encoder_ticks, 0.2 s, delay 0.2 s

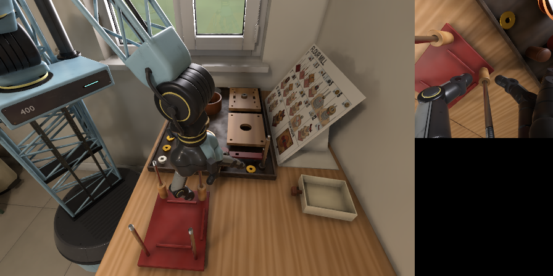R joints 2 40 11 106 -9 33 -61, 703 94 919, 1 4 -100, 26 97 5, 44, tips 0 -35 176, 30 120 161, 0 32 178, -30 124 157. Torso joints 555. Camera 912 -141 1364, -46 60 -66, 81 59 -3
2066,2502,2178,3259,1948,2429,1358,44,0,-35,176,30,120,161,0,32,178,-30,124,157,555

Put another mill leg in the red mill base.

2068,2494,2180,3260,1949,2436,1357,44,0,-35,176,30,125,157,0,33,178,-30,124,157,555
